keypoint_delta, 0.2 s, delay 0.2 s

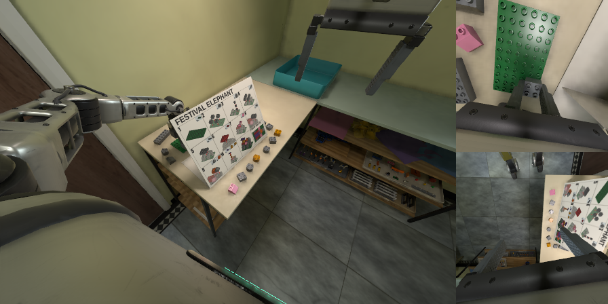R 194 127 278, 0 100 0, -91 0 42, 110. L -206 537 502, 0 100 0, 80 0 -60, 30. Base. Head 25 50. Camera 1346, 0 77 64, 100 0 0

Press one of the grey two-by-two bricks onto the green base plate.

R500500500 L499499498476499519524499482 B500500500
